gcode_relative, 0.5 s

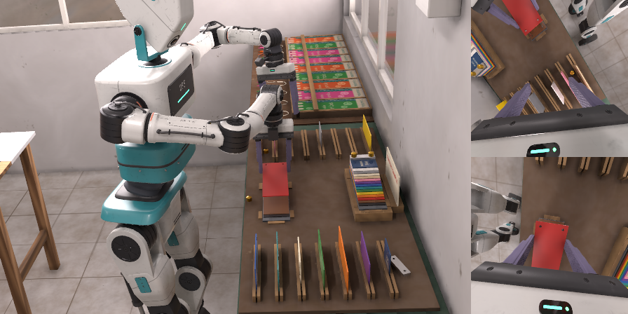R 385 132 90, 0 0 -100, 97 23 0, 79. L 364 367 191, 14 -14 -98, -96 21 -16, 100. Base. Camera 783 -1562 1039, -27 85 -46, 96 26 -7

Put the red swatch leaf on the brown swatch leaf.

T1 G91 G1 X0.4 Y0.1 Z-6.4 A0.0 B0.0 C0.0 S69.3
